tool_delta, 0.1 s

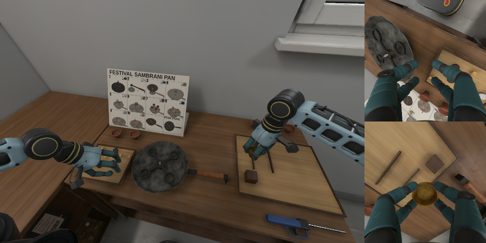R 274 458 302, 0 100 0, -85 0 -53, 27, tips 19 -21 130, 19 23 131, -19 23 131, -19 -22 131. L -249 481 249, 42 89 18, -89 45 -13, 23, tips 19 19 131, 19 -20 131, -19 -19 131, -19 20 131. Base. Head 12 45. Camera 587, 0 71 71, 100 0 0

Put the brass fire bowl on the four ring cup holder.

R478539499500500476485t500514495i500476491m500476491r500523490 L500500500500500500501t500500500i500500500m500499500r500500500 B500500500
